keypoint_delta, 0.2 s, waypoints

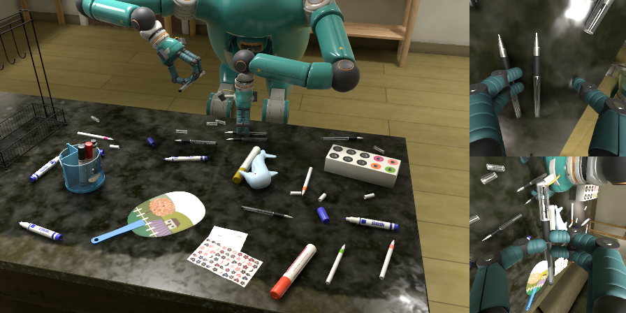R -120 624 1308, 64 71 -30, 65 -70 -30, 3, tips 0 -10 129, 12 9 130, -12 10 130. L 32 811 1347, 0 100 0, 6 0 100, 70, tips 0 44 144, 12 -43 145, -12 -43 145. Base. Camera 1277, 0 57 82, 100 0 0

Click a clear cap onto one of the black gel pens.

R500500500503497499497503501t500514491i500487492m500488493 L499499492500500496500500504t500500500i500500500m500500500 B500500500
